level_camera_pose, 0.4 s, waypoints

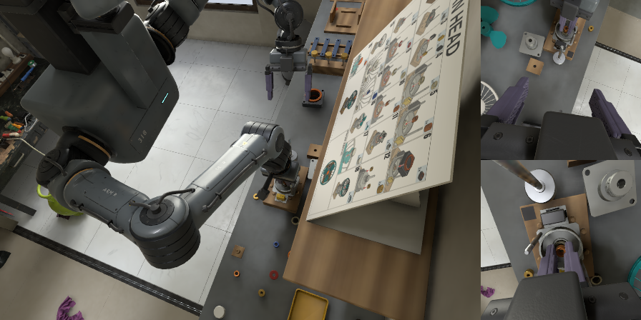R -39 846 408, 6 99 14, 93 -1 -36, 15. L -3 689 595, -10 87 -49, -98 0 19, 94. Base. Camera 907, -18 85 49, 98 20 0
R490711352506599514593499464015 L499672399490587451402500519094 B500500500

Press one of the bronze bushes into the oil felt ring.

R490712352506599514593499464000
